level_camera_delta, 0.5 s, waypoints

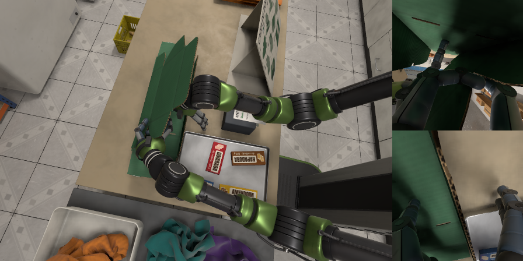R 1 707 297, 7 100 -2, 95 -7 -31, 126, tips 0 -75 145, 12 74 147, -12 73 146. L -105 664 267, 0 40 92, -100 7 -3, 25, tips 0 33 148, 12 22 102, -12 -41 147. Base. Camera 727, 5 94 34, 100 -5 0

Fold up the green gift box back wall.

R501517500497499491500t500498500i500500500m500500500 L506508499492500500486t500494500i500498504m500499500 B500500500
